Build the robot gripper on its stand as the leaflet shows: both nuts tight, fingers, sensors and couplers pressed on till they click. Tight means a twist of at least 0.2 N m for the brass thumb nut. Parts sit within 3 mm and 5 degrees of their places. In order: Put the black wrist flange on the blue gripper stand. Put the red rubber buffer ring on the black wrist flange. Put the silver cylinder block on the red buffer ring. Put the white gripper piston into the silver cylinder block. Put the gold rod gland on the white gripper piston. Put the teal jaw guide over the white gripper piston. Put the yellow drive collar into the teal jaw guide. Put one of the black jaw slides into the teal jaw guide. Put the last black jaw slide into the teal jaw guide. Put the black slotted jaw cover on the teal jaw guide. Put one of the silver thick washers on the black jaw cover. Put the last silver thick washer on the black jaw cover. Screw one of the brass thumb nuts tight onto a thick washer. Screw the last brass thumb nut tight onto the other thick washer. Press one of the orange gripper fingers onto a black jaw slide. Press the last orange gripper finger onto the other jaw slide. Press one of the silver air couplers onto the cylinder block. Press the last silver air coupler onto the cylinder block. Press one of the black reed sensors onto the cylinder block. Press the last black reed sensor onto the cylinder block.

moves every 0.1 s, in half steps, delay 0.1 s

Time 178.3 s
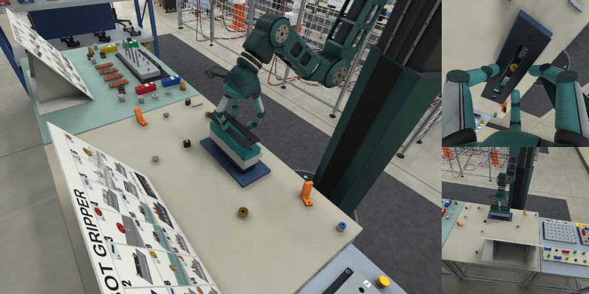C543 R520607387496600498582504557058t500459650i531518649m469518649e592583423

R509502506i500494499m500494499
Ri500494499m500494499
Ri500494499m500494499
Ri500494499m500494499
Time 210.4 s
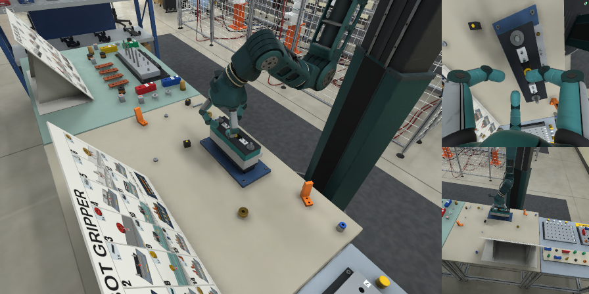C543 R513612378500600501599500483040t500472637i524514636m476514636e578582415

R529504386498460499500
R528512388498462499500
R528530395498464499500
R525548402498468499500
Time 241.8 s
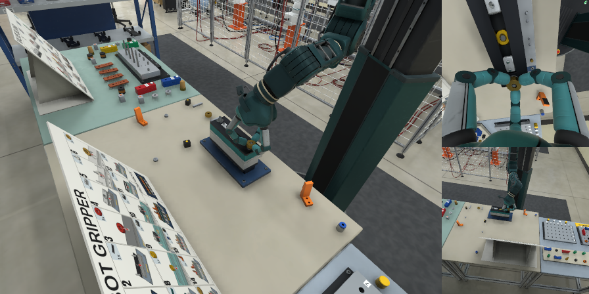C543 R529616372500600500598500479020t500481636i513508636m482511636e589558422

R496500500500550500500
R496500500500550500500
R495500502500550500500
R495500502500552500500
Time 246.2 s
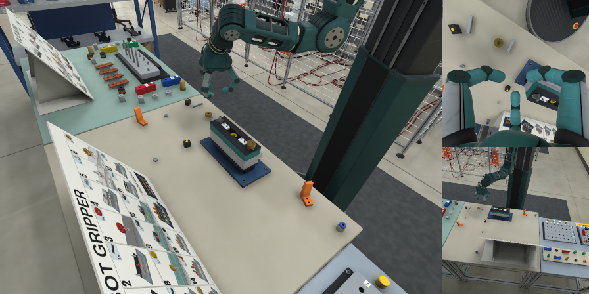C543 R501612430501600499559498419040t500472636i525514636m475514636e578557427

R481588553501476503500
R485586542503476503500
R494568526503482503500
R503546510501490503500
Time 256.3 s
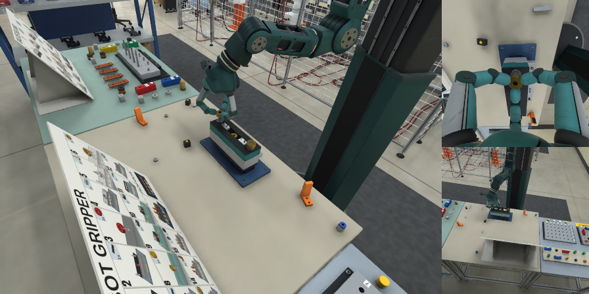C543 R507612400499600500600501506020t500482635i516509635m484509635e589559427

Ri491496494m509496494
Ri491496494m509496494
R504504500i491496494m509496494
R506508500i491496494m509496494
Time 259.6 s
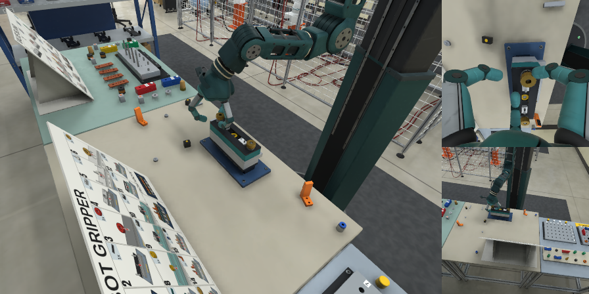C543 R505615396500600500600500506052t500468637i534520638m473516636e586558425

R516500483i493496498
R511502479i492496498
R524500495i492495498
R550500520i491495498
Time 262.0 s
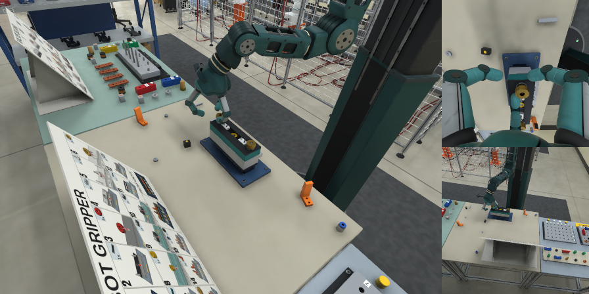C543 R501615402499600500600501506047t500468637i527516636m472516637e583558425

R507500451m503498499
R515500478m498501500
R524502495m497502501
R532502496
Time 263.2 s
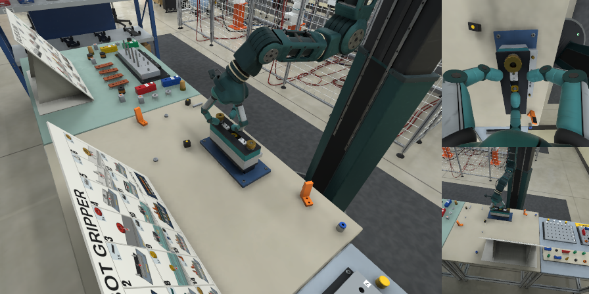C543 R515615396499600501600501506045t500468637i525515636m472516636e594559429

R490502530
R485504531
R489504537
R495504545
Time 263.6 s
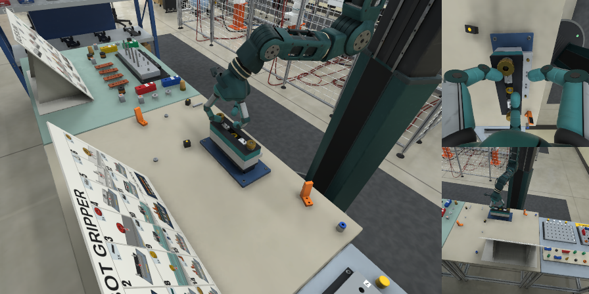C543 R514615397499600500600501507048t500467637i528516636m472516636e593559428

R503504551t500501499
R517506548t500505498i500500501
R501506539t500508497
R465504533t500508497
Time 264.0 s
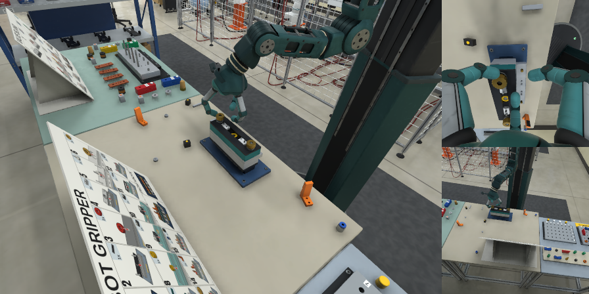C543 R512615407500600500600500505048t500467637i528516637m472516636e595559429

R456500512t500502499
R478498485t500499500
R493496469t500498501
R487494467t500499501
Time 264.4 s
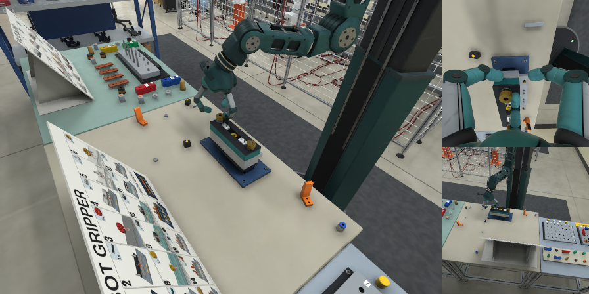C543 R507616409501600500600499507047t500468636i528516637m473516636e591559428

R477496471
R472500484
R470502499
R473502513m503498499
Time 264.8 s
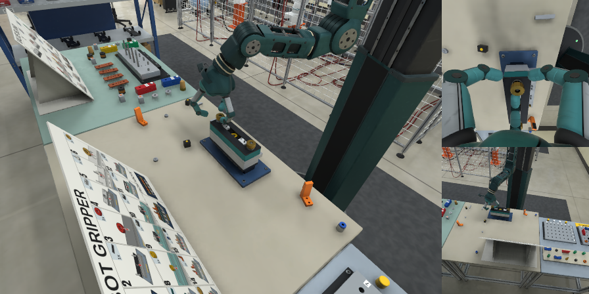C543 R503615402499600501600501506049t500468636i528516637m471517637e586558426

R482500518
R491502518
Rm504498499
Rm505497498
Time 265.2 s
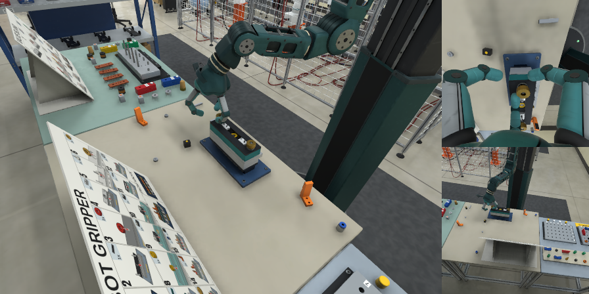C543 R501615403499600500600501505050t500468637i528516637m469518638e582558426

Rm506497498
hold
R501502509m506497498
R504502480m506496497
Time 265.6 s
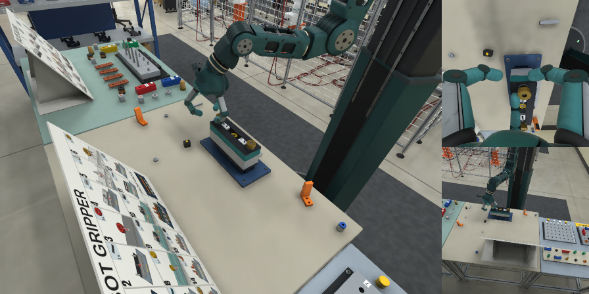C543 R500615404499600500600501505049t500468637i528516637m470517637e582558426

R507504445
R514502450m502499499
R523500481m498501501
R528502494m497502502
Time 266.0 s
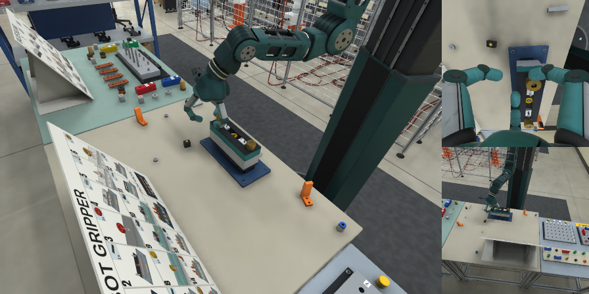C543 R501615397499600501600501506047t500468637i529517638m475514635e582558424

R533502492i498499499
R535500484i498499499
R533498477i498499498
R529500471
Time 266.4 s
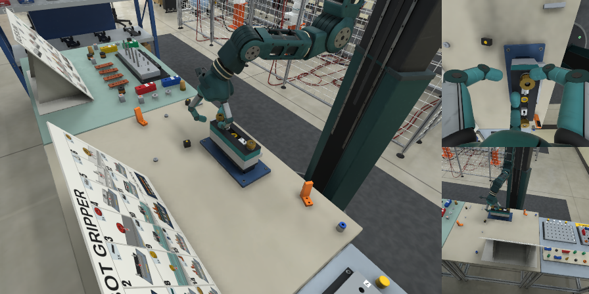C543 R505616396500600500600500506051t500468637i532519638m473516637e586558425

R521500470i494497498
R532500496i492495497
R551500529
R538504544i498499500
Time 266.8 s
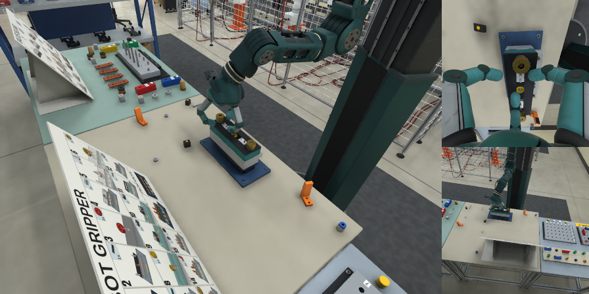C543 R514615394499600501600501506046t500468637i526515635m473516637e592559428

R505502536i501501501
R486502529i502501501
R485504533
R490504539
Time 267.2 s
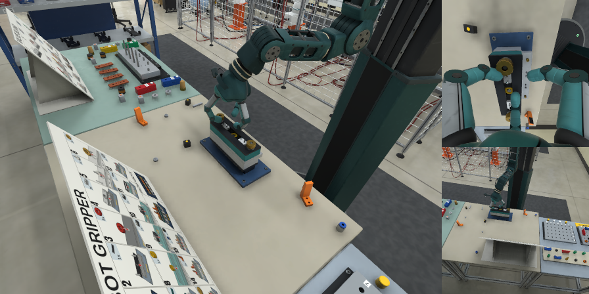C543 R514615397499600500600501507047t500467637i527516636m473516637e593559428

R496504546
R507504551
R518506542t500506498
R495506535t500508497
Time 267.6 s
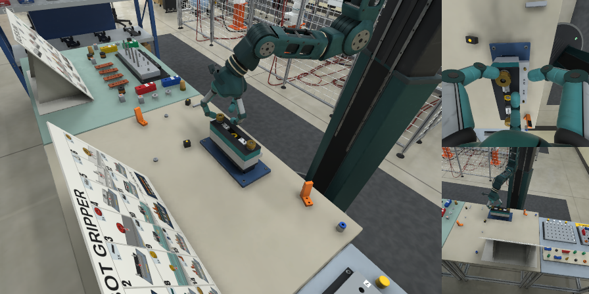C543 R513616405499600500600501506050t500464638i527516636m473516637e595559429

R460502529t500507497
R458498507t500501500
R483498482t500499501
R493494469t500498501
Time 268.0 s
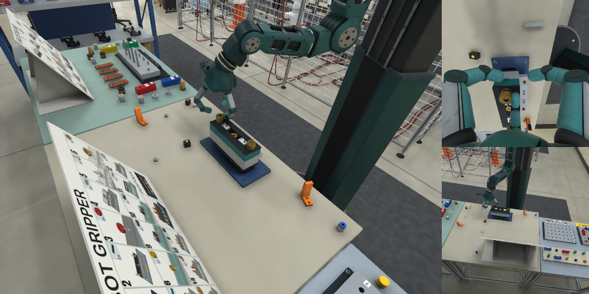C543 R507616409501600500600499506047t500469636i527516636m472516636e591559428

R487496467
R476498475
R470502490
R471502503m503498498
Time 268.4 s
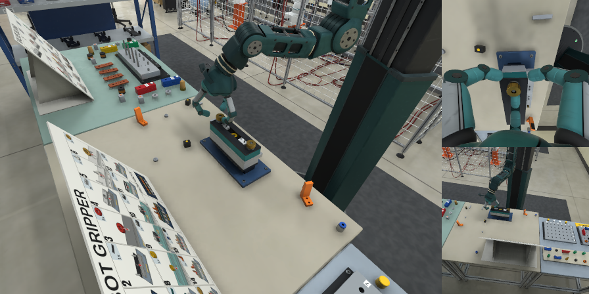C543 R504616403499600501600501506049t500468636i527516636m470517637e587558427

R475502514
R486502488m503498498
R494502452
R504502458m501499500
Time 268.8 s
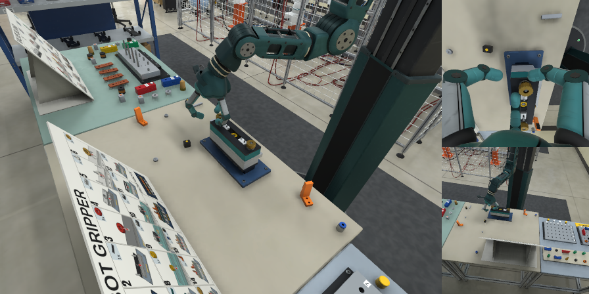C543 R501616397499600501600501506047t500468636i528516636m473516635e581558424

R513502488m499500501
R525506497
R530504495i495497499
R533502488
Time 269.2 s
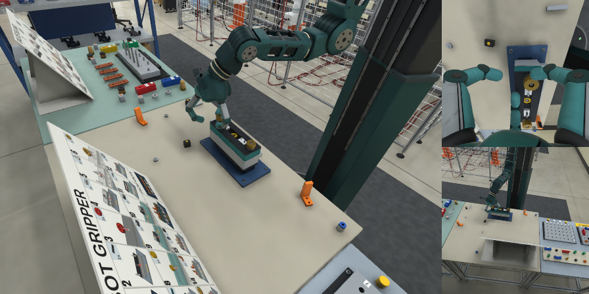C543 R502616397500600500600500506049t500468637i530517636m473516636e584558425

R534502479i496497499
R530500469
R528500464i495497499
R540500486i492495498
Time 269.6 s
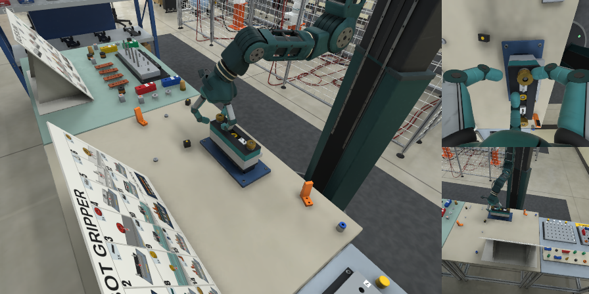C543 R507616394500600500600500506051t500468636i533519638m472516636e587558425

R556500521i491495498
R541502538i497498499
R505502536i502501500
R487504531i503502501
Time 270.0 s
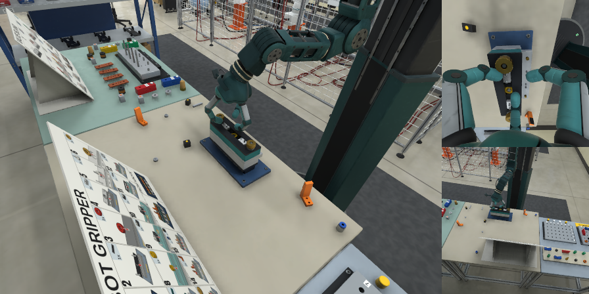C543 R515615396499600500600501506046t500467637i525515636m472516636e594559429

R486504533
R489504539
R494504547
R504506554
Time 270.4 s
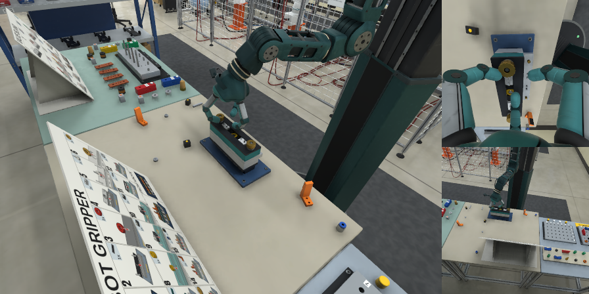C543 R513615399498600500600502507051t500463638i528516637m472516636e593559428

R518506546t500505498
R496504537t500508497
R460502529t500507498
R458500507t500501500
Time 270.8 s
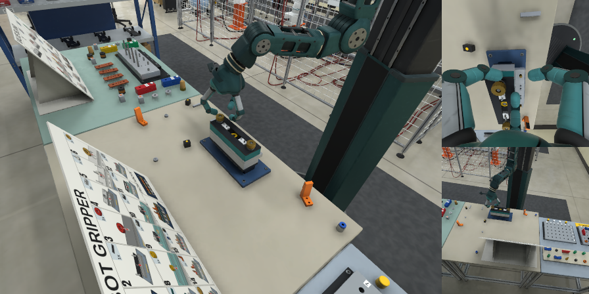C543 R508616409500600499600500505046t500469636i528516637m472516636e592559428

R484500481
R493494469t500498501
R487494467
R476498475
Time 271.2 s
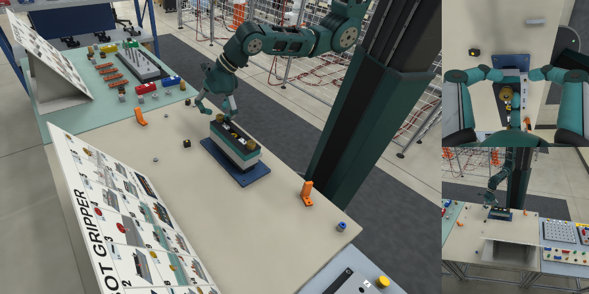C543 R507616406499600500600501507049t500468637i528516637m470517637e590559427

R470502488
R471502503
R475502514m503498500
R505502504
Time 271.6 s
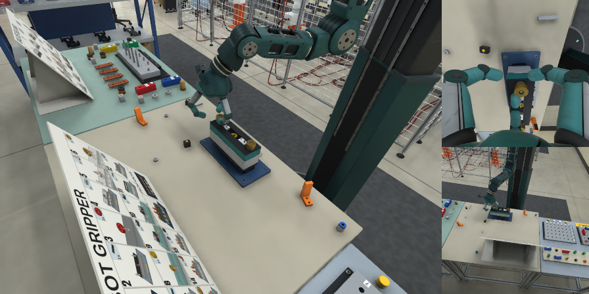C543 R502616403499600501600501506049t500468637i528516637m471517637e584558426

R538502487m503498499
R538504487
Rm499500500
R500502504
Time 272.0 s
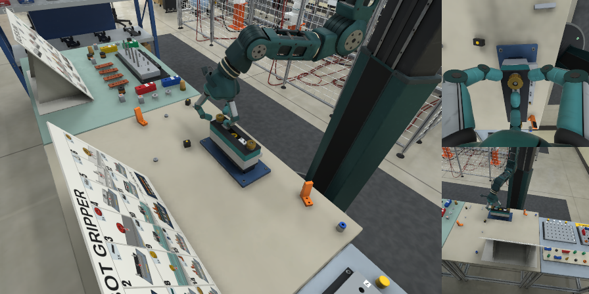C543 R508616400499600500600501505047t500468637i528516637m474515636e588559427

hold
Rm498501501
hold
R502500501
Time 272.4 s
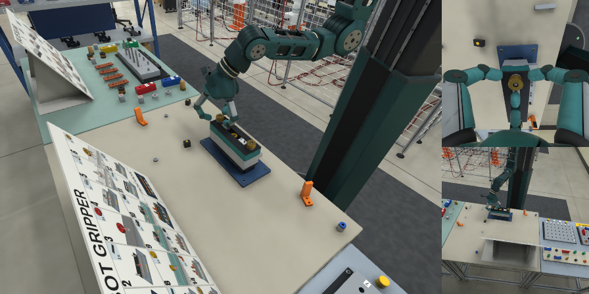C543 R507616400499600500600501505048t500467637i528516637m472516637e588559427

R484502485m499500500
R460500466
R471500471
R505498489
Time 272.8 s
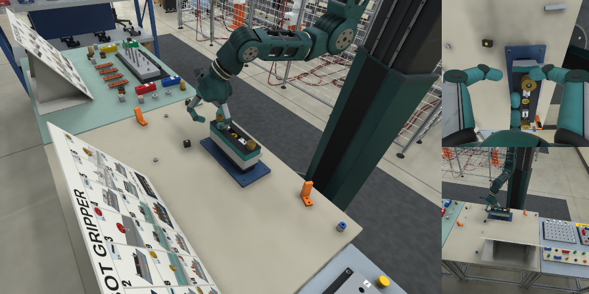C543 R501616397500600500600500505051t500467637i531518638m472516637e582558424

R526498495
R532498491i496498499
R532500485i496498498
R528500479
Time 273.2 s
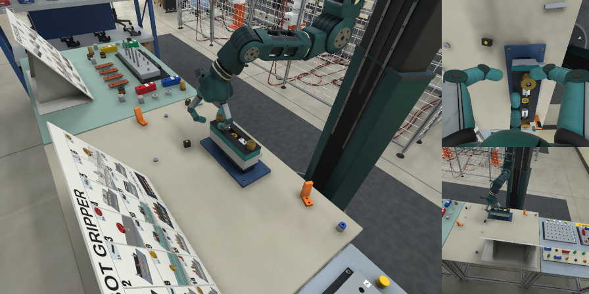C543 R505616396500600500600500506052t500468637i532519638m472516637e586558425

R518500477i493496497
R511500479i491495497
R528500501i491495496
R550500531i492495496
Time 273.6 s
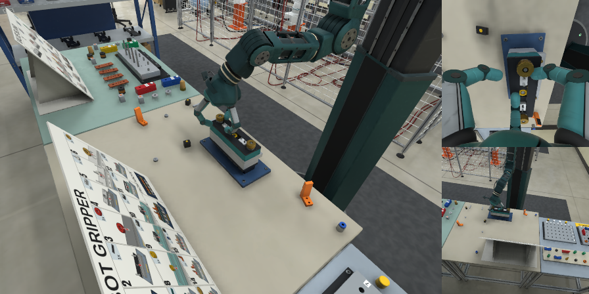C543 R510616393499600501600501506047t500468637i527516636m472516637e589559426

R540502540i498499499
R509502532i503501502
R493502527
R492504531t500502499
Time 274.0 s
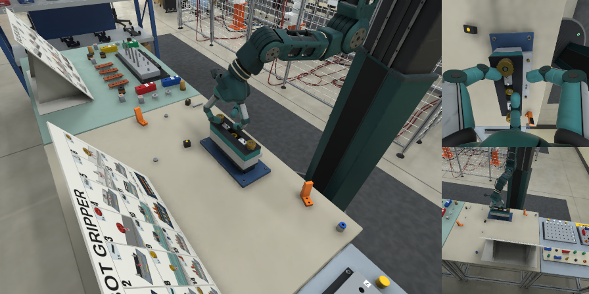C543 R514616397499600499600501507048t500466638i526515636m472516637e594559429

R496504537i502501500
R503504540t500504498
R511504543t500505497
R514506545t500508496
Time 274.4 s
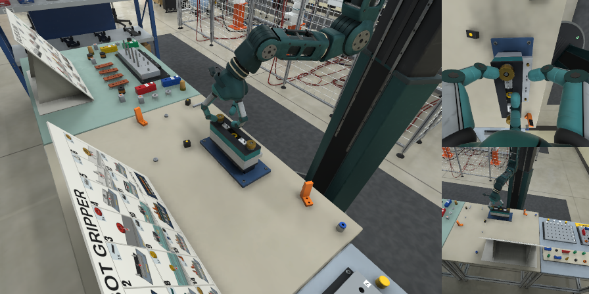C543 R513615400498600500600502507053t500460639i528516636m472516637e594559429

R494508526t500512495
R468506500t500515495
R467502486t500511496
Rt500502499
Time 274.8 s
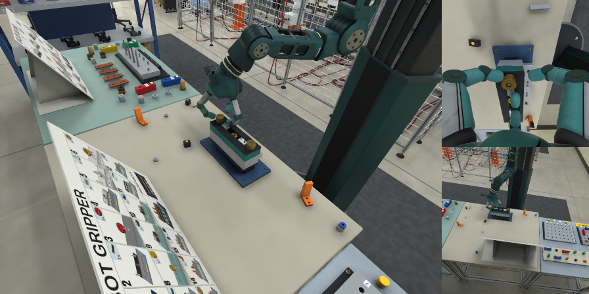C543 R508616401500600500600500505045t500472634i528516636m472516637e588559427

Rt500496502
Rm501500500
Rt500496502
hold
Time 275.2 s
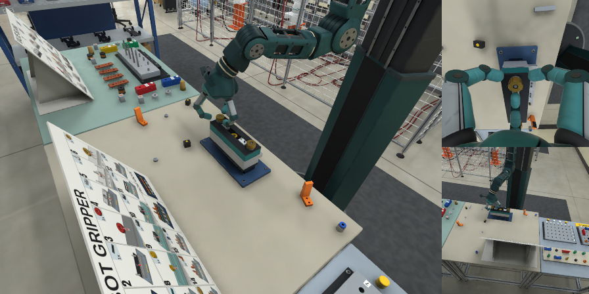C543 R507616401500600500600500506048t500469636i528516636m471517637e589559427

Rt500499500
Rm501499500
R503500499
R503502499
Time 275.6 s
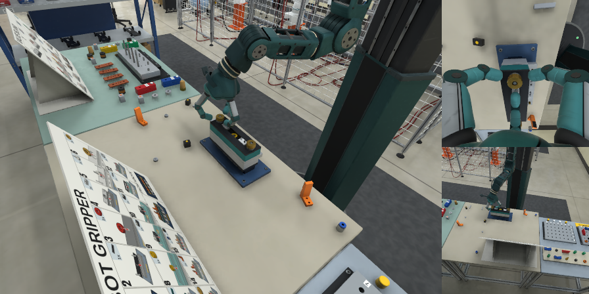C543 R508616400499600500600501506047t500468636i528516636m473516636e590559427

hold
hold
Rm499501500
hold
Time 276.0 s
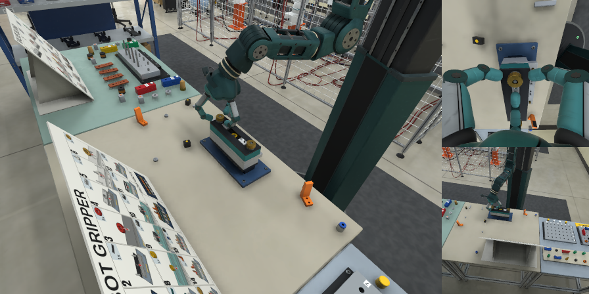C543 R508616399499600500600501506047t500468636i528516636m473516636e589559427

Rt500502500i498499500m501499500
R501500503t500505500i496497500m504498500
hold
Rt500504500i496498500m504498500
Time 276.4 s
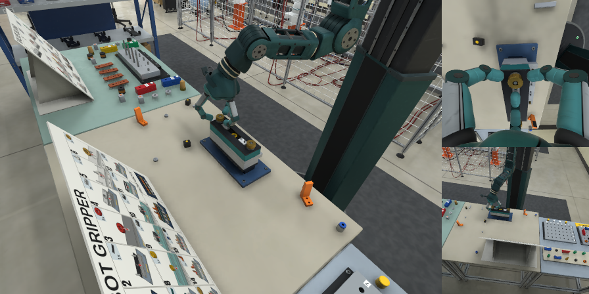C543 R508616400500600500600500505040t500472636i525514636m475514636e589559427

Rt500505500i496498500m504498500
Ri496498500m501499500
Rt500503500i496498500m499501500
Rt500503500i496498500
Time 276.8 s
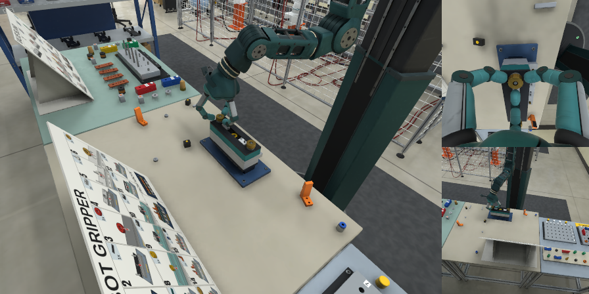C543 R508616400499600500600501506032t500476636i521512636m477513636e590559427

R502500501500502500500t500503500i496498500
R501500503500520500500t500503500i496498500
R501500503500540500500t500500499i498499499m502499499
R502502501500548500500t500503497i494496496m507496497
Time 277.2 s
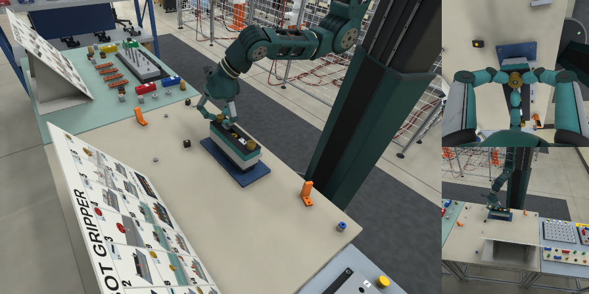C543 R508616400500600500600500490030t500478637i518510637m476514636e588559426

R504502502500550500500t500507495i490494492m511494494
R504500500500552500500t500509495i488493491m512493493
R503500497500552500500t500509495i488493491m510494494
R504500495500550500500t500509495i486492490m509495495
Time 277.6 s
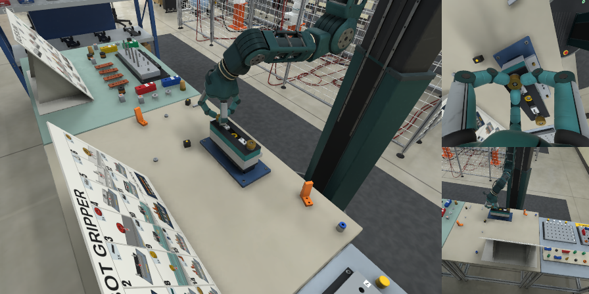C543 R508616400500600500588500453021t500481635i516509635m484509632e585558424

R505500498500550500500t500511493i484491488m511494493
R505500498500552500500
R505500498501552498500
R505500498501552498500
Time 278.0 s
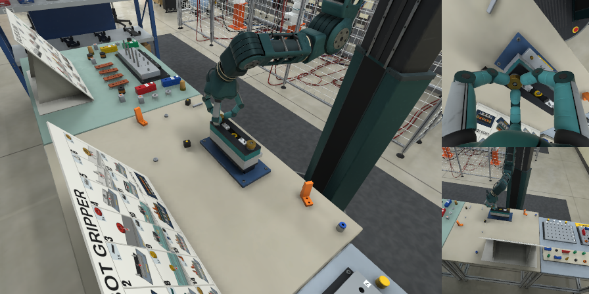C543 R508616400500600500565501424021t500481635i516509635m484509632e579557420

R505500498500554500500
R505500498500554500500
R505500498501550498500
R503500497501532498500
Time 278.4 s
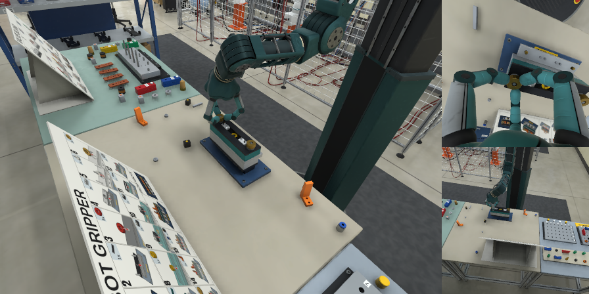C543 R508616400500600501532501405020t500480635i514508635m484510633e574556417

Ri487492489m511493491
R503500499498504499500
hold
R503500499500502500500
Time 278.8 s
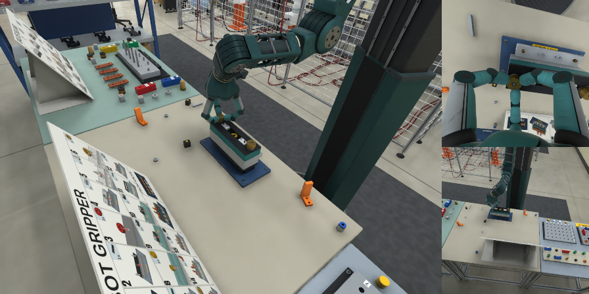C543 R508616400500600500527500404020t500480635i514508635m484509633e573555416

R503500497500512500500
R503500497500522500500
R503500499500528500500
R503500499500530500500i487491490m511492491
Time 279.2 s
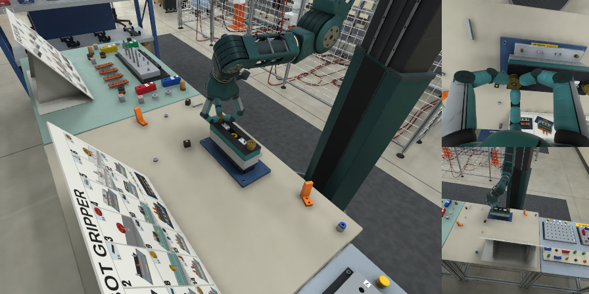C543 R508616400500600501514501401020t500480635i514508635m483510633e571555415

R503500499498528499500i487491490m511492491
R503500499498524499500i487492490m511492490
R503500499500516500500i488492490m511492490
Ri488492490m511492490
